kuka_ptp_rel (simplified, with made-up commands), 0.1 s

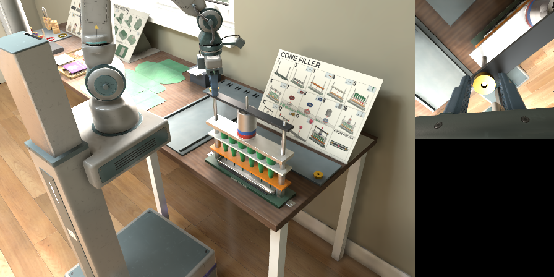R joints 36 3 -7 135 1 42 -1, 297 -219 290, 0 0 -100, -67 -74 0, 38. Torso joints 539. Base. Camera -469 -913 832, 59 57 -58, 66 -75 -7

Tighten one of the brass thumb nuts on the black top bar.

PTP_REL {A1 0.49, A2 0.08, A3 0.26, A4 -0.07, A5 0.27, A6 0.01, A7 -12.00}
